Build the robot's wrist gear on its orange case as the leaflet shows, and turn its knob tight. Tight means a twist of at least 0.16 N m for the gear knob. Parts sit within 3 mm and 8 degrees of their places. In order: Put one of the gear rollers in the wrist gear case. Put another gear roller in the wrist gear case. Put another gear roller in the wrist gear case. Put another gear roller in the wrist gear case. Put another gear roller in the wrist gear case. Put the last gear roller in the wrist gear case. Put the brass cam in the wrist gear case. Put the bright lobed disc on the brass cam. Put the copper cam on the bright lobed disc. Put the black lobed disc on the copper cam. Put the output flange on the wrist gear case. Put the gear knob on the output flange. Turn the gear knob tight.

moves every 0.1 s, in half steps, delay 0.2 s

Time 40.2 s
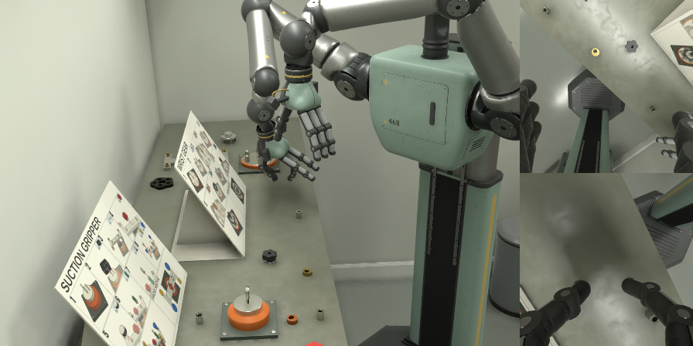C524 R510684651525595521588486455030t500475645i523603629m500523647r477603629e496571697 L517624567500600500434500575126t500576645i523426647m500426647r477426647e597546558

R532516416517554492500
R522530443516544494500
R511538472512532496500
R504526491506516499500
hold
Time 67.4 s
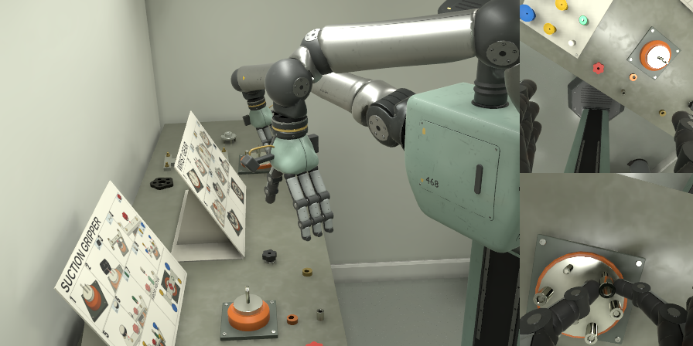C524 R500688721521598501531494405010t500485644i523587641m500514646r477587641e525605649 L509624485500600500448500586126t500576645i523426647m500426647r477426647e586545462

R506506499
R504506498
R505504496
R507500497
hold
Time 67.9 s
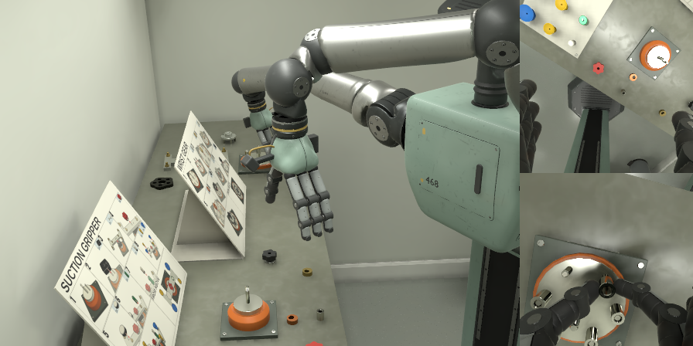C524 R500691721521598501531494405010t500485644i523587641m500514646r477587641e525607649 L509624485500600500448500586126t500576645i523426647m500426647r477426647e586545462

R506498499
R504502498
R504506498
R504508498
R504508498
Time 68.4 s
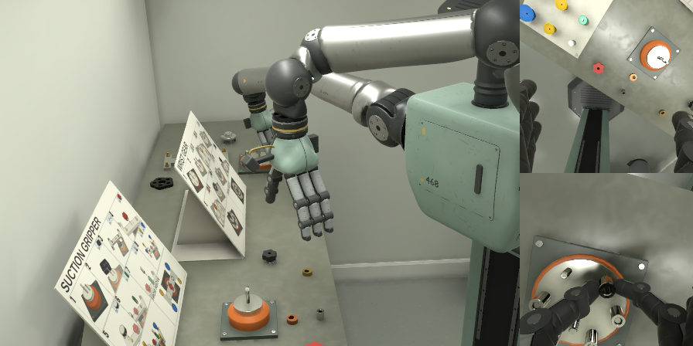C524 R500692721521598501531494405010t500485644i523587641m500514646r477587641e525607649 L509624485500600500448500586126t500576645i523426647m500426647r477426647e586545462

R505508496
R505508496
R504508498
R506508499
hold
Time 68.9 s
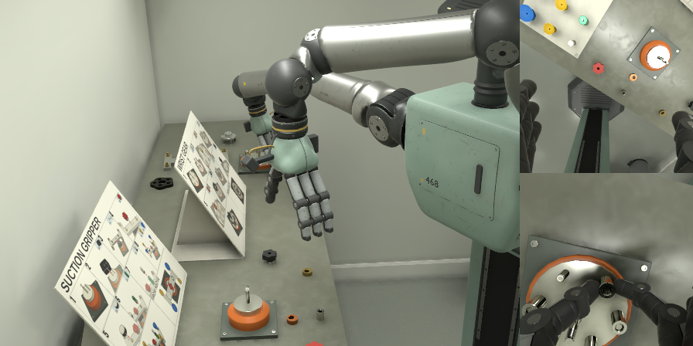C524 R500695721521598501531494405010t500485644i523587641m500514646r477587641e525609650 L509624485500600500448500586126t500576645i523426647m500426647r477426647e586545462

R505500496
hold
hold
R504498498t500505498m500492497
Rt500502499m500497499
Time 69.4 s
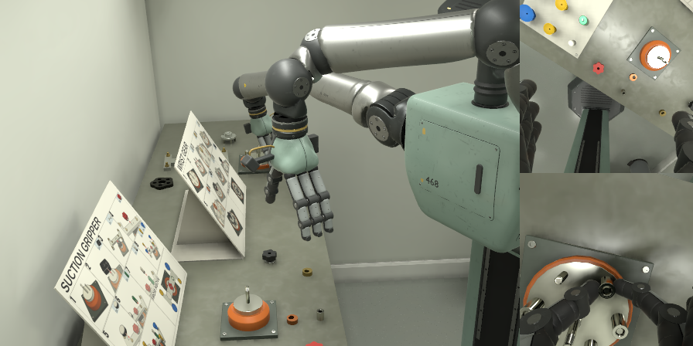C524 R500695721521598501531494405010t500485644i523587641m500514646r477587641e525609650 L509624485500600500448500586126t500576645i523426647m500426647r477426647e586545462

Rt500499500m500501500
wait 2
Rt500499500
Rt500498500m500502500
Rt500495500m500504500
Rt500496500m500504500
Ri500506496r500506496
Rt500498500i500508494r500508494
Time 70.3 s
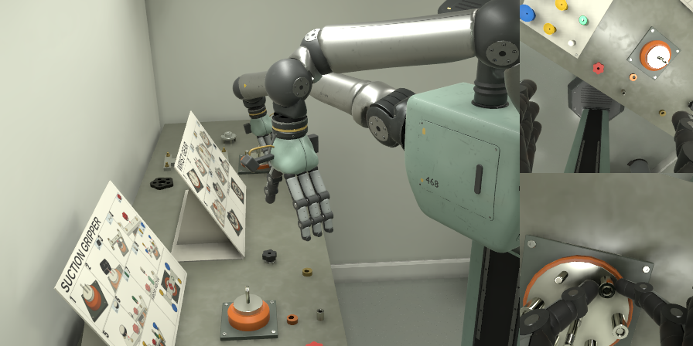C524 R500696721521598501531494405018t500481645i523587641m500518646r477587641e525609650 L509624485500600500448500586126t500576645i523426647m500426647r477426647e586545462

R507494497
R506474494i500504497r500504497
R506456490500502500500t500498500i500511491m500502500r500511491
R507462474500504500500t500496500m500503500e501478498
R510480454498506499500i500507494m500503500r500507494e509478504
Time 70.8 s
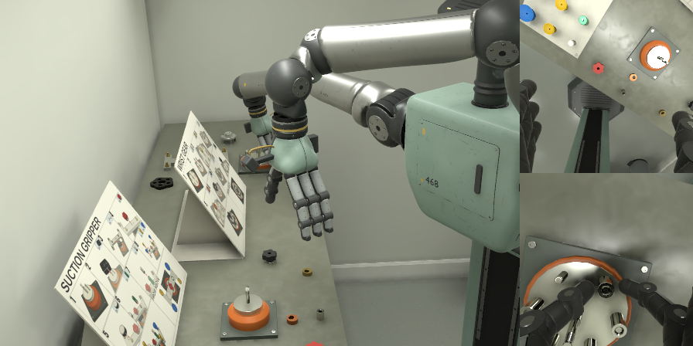C524 R500692721521598501531494405023t500479645i523593637m500520646r477593637e526606649 L509624485500600500448500586126t500576645i523426647m500426647r477426647e586545462

R511488445499506497500i500503497r500503497e525462509
R513490439498506496500t500499500e536448511
R515494431498506496500i500502498r500502498e546446513
R516498427499506497500i500504497r500504497e546454513
R513498420498508499500e542458508
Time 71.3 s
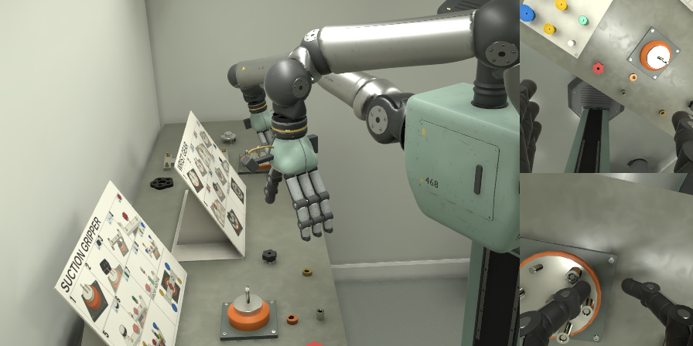C524 R501688708522597499526493404029t500475645i523600632m500523647r477600632e535594652 L509624485500600500448500586126t500576645i523426647m500426647r477426647e586545462

R513500402498510496500i500502498r500502498e537458502
R515502384498512496500e538460500
R516500375498512496500e533464497
R518500372496514495500e524478499
R519500374496514495500
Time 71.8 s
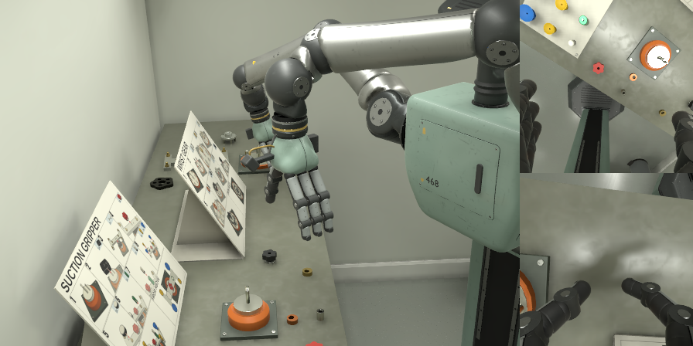C524 R504688681525597497517493402029t500475645i523603629m500523647r477603629e547581653 L509625485500600500448500586126t500576645i523426647m500426647r477426647e586546462

R517502373496512495500
R516502375496512495500e500492496
R516502372496514495500e493496496
R519500374499514494500
R518500376499512494500
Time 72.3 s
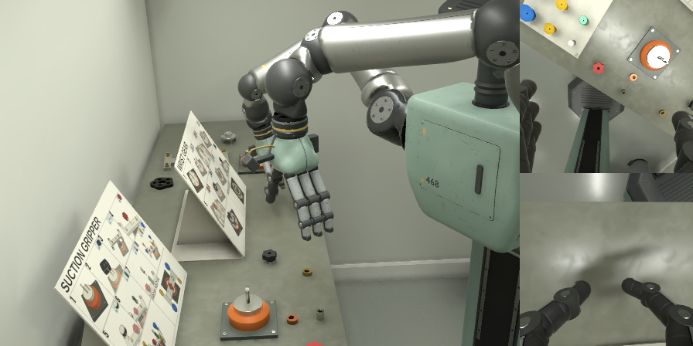C524 R508689650528596492506491401029t500475645i523603629m500523647r477603629e551579653 L509624485500600500448500586126t500576645i523426647m500426647r477426647e586546462

R518502376497512493500e472516499
R517502378497514493500e463518495
R517502373497514493500
R517500373499512494500e450542496
R517500373499512494500e440548490
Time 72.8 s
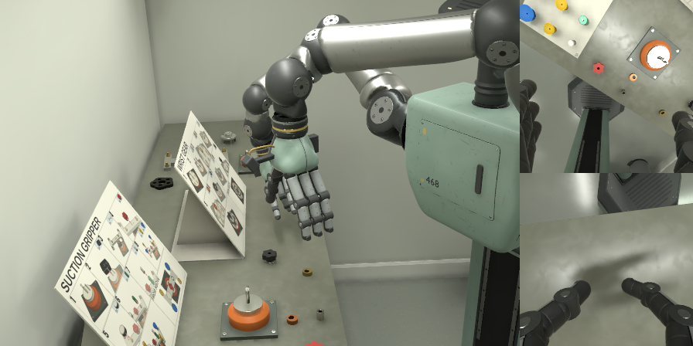C524 R512689612533594488491490401029t500475645i523603629m500523647r477603629e544585653 L509624485500600500448500586126t500576645i523426647m500426647r477426647e586545462

R517502380499512494500e436550485
R514502404498512496500e446538480
R513500425498510496500e456548484
R510500433498506496500e456588491
R509500442499506497500e459610493
